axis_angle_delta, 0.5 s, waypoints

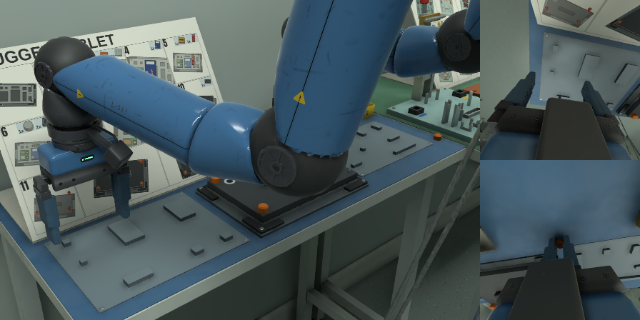R 543 -152 21, 0 0 -100, -1 -100 0, 16. L 457 349 67, 0 0 -100, -1 -100 0, 94. Base. Camera -173 591 487, 69 -57 -45, -64 -77 0

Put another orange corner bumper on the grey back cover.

right position: -3.8 2.8 3.2; gripper: 0.0
left position: 0.0 0.0 0.0; rotation: -0.10 0.60 -0.79 0.3
base: 0.0 0.0 0.0
